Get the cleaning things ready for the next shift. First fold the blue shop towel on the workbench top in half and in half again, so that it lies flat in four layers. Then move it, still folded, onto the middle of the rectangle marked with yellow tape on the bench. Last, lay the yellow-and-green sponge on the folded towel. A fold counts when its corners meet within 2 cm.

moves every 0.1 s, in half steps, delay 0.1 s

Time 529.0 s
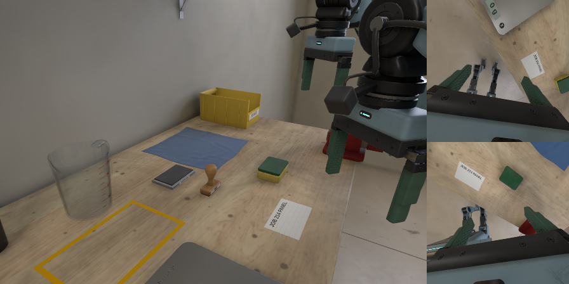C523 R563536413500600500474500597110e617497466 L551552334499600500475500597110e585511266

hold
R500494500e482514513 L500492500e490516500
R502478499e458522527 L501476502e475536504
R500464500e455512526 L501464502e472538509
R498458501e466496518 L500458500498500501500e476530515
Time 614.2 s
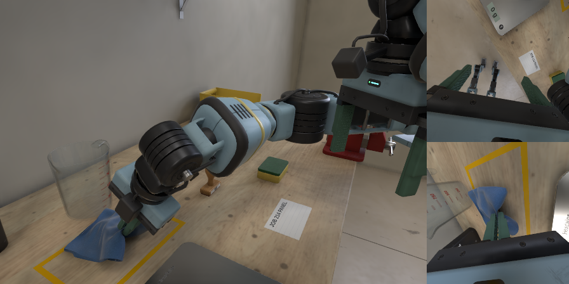C523 R459588354456586525574551456004e545541387 L551542333499600500475500597110e578521270

hold
hold
R510506493498500497500
R516514485496500495500
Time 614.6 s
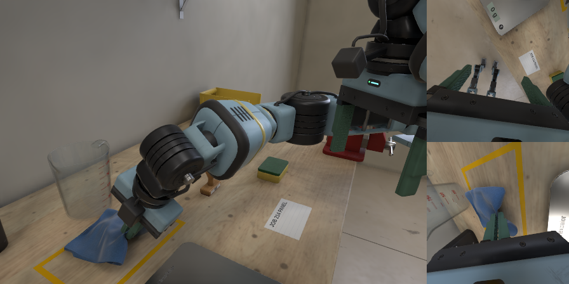C523 R460589353457586526575550456004e545541386 L551542333499600500475500597110e578521270

R521520484496500495500
R521520484498500494500
R517518490498500494500
R514518489496500495500
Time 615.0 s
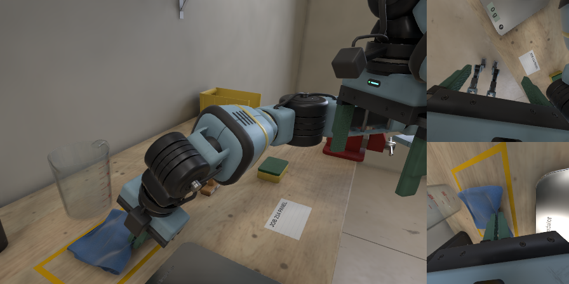C523 R464593350460589524576546455004e545543387 L551542334499600500475500597110e578521270

hold
R503504498499500498500
hold
hold
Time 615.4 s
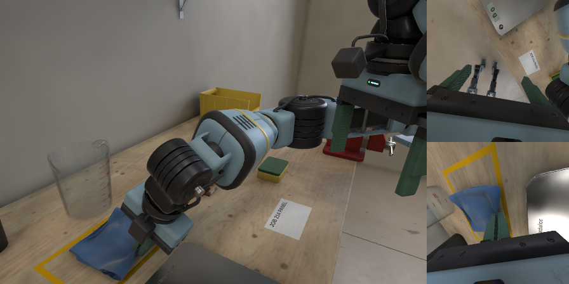C523 R466595349462590522578544454004e545544388 L551542334499600500475500597110e578521270

hold
R498502501
R498504501500500500508
hold
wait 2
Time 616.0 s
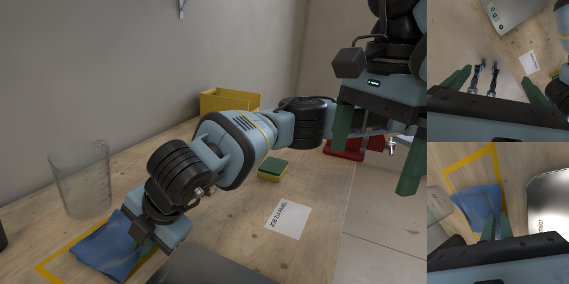C523 R466596349462590522578544454012e545544387 L551542333499600500475500597110e578521270

R500500500500500500518
hold
hold
hold
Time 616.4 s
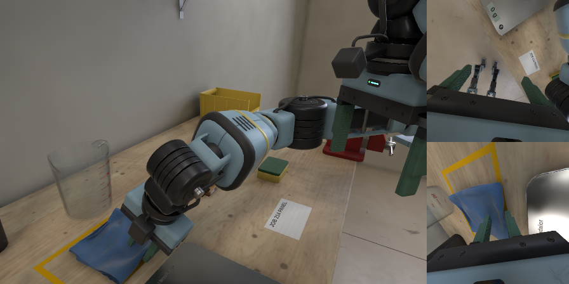C523 R466596349462590522578544454030e545544387 L551542334499600500475500597110e578521270

R502500499
hold
R503500498
R514494492
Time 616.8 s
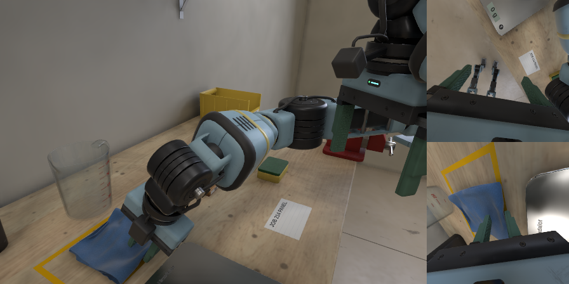C523 R466596349462590522578544454030e545544387 L551542333499600500475500597110e578521270

R523484488
R525468486
R526456488500500500506
R530438493498500497500
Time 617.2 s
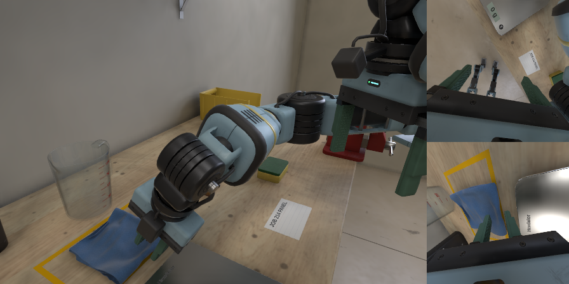C523 R471591346462590522578544455030e544542390 L551542334499600500475500597110e578521270

R533426500496500491513
R542422516492500486500
R551426532488500484510
R554442555482500486500
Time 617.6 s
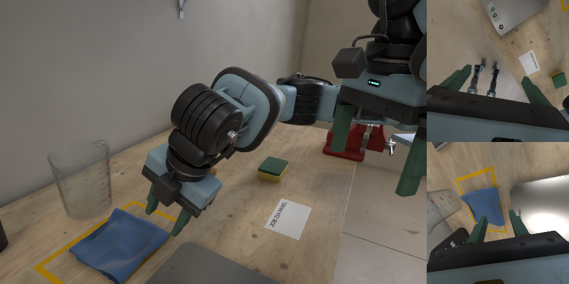C523 R478577347467592519580538453048e544535396 L551542333499600500475500597110e578521270

R551464572477498490508
R548480584478498494500
R546488588478498497508
R546494588476496498500
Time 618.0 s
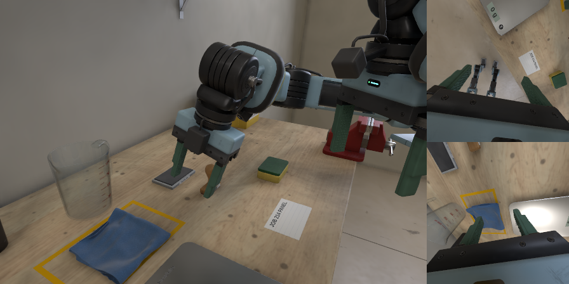C523 R490567363473596502583524450073e546534421 L551542334499600500475500597110e578521270

R547496590478496497505
R549500586478498497500
R554504585479498498504
R557510582480496497500
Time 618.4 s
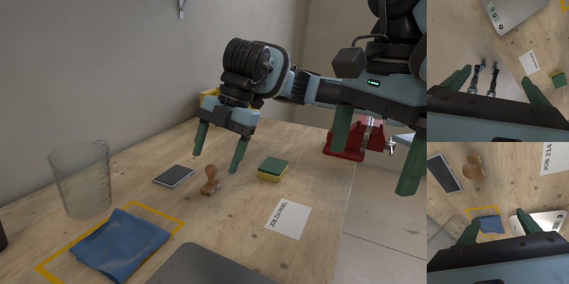C523 R501566382474595485584515448083e556538447 L551542334499600500475500597110e578521270

R560514580482498499500
R565520576483498498500
R568524571484498499500
R569526568486498501500
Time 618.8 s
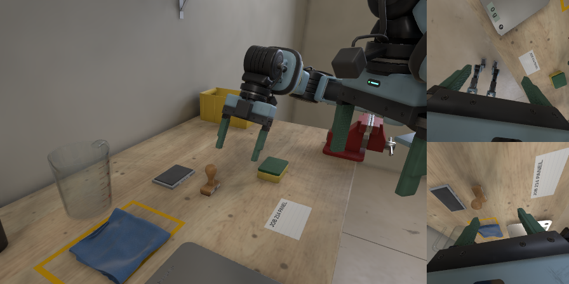C523 R515569400474593472585508448083e574542468 L551542334499600500475500597110e578521270

R570528567487498500500
R572530566487498500500
R572532563487498500500e621482542
R568530561487498500500
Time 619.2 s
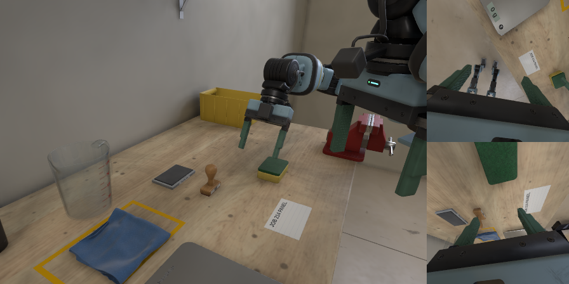C523 R530575414474589463586504449083e600539482 L551542334499600500475500597110e578521270

R563528558487498500500
R551522544492498499500
R536516531494500499500
R516508515497500500500
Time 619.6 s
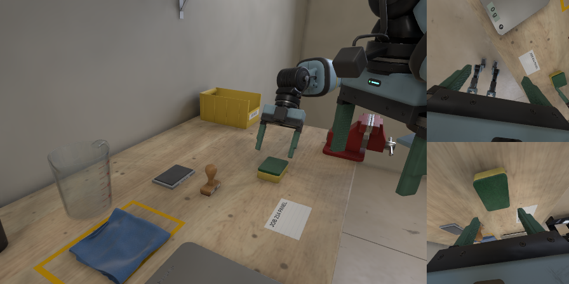C523 R543581425474586456586500449083e623535486 L551542334499600500475500597110e578521270

hold
hold
R500520503
R500540503
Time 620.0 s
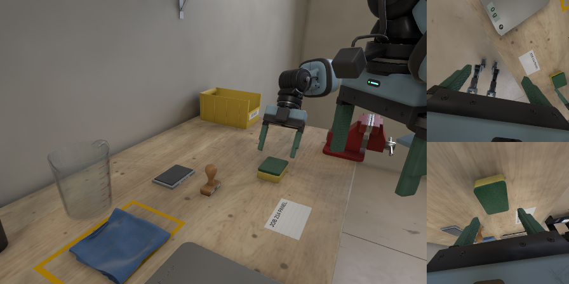C523 R544582427474586455586500449083e627535487 L551542334499600500475500597110e578521270

R500548503
R498548501
R498542501
R500534500
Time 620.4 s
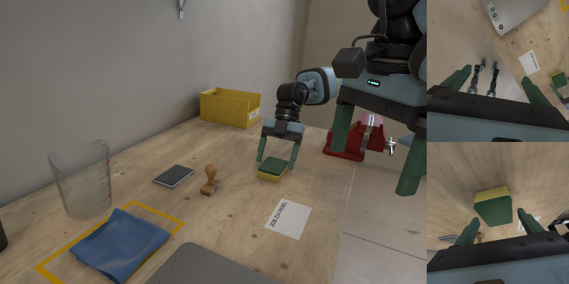C523 R544592427474586455586500449083e626534486 L551542334499600500475500597110e578521270

R500520500
hold
hold
R501498502500500500487
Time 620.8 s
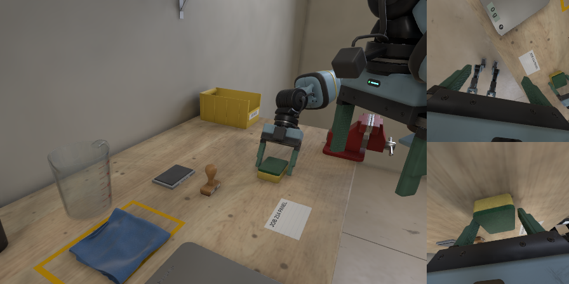C523 R544596427474586456586500449083e625534486 L551542334499600500475500597110e578521270

hold
R500500500
hold
R500500500500500500487
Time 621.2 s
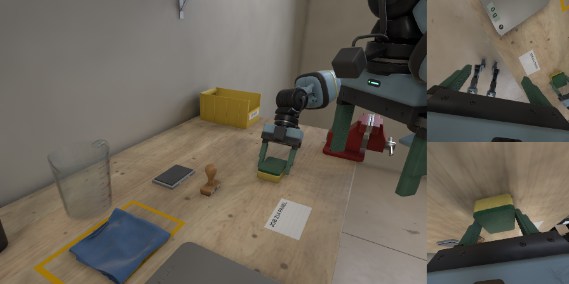C523 R544596427474586456586500449070e626534486 L551542333499600500475500597110e578521270

hold
hold
hold
R500500500500500500490
hold
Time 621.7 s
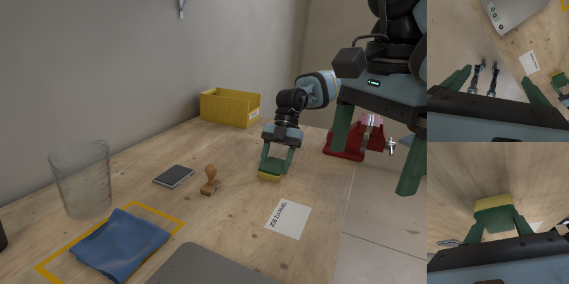C523 R544595427474586456586500449059e626534486 L551542333499600500475500597110e578521270

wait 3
R500500500500500500496
R500500500500500500509
hold
hold
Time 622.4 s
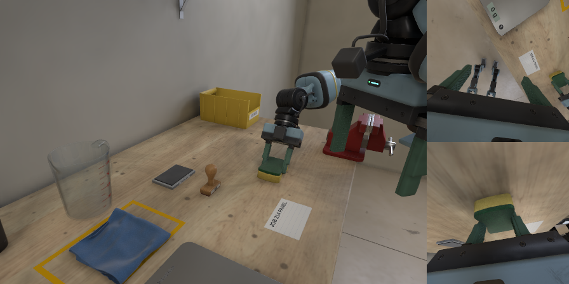C523 R544595427474586456586500449052e626534486 L551542333499600500475500597110e578521270

hold
R500476500
R499448498
R488424491
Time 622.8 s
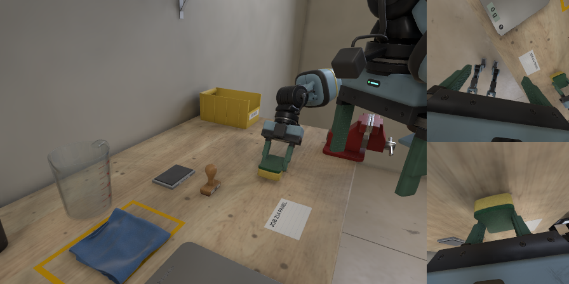C523 R544592427474586455586500449052e626534486 L551542334499600500475500597110e578521270

R474414479500502497500
R451426462500504497500
R432440446499506498500
R424454439499506498500
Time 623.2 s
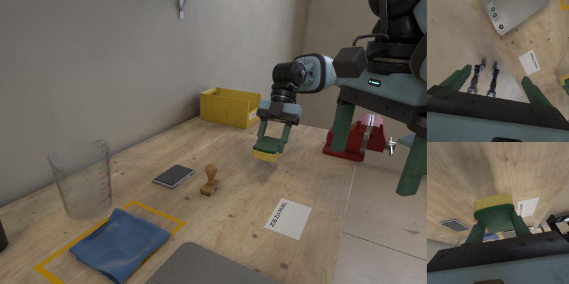C523 R536575421474586456585499448052e618535486 L551542334499600500475500597110e578521270

R420462437499506498500
R419470436499508498500
R418478434499508498500e392518453
R416486431500510500500e399512446
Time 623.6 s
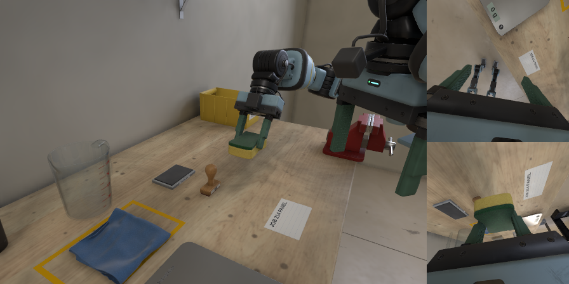C523 R519567407474586456582496443052e594541480 L551542334499600500475500597110e578521270

R416494431501510502500e408510441
R416504431502510503500e414510435
R416510431501512504500e421506432
R415512434501512504500
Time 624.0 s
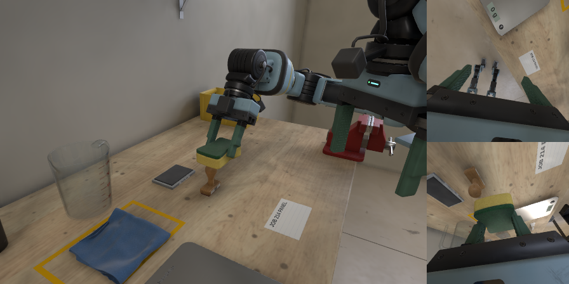C523 R500566392470586459578497437052e572543466 L551542334499600500475500597110e578521270

R415516434501512504500
R414516432502510503500
R418518434502510503500
R418524434501510504500
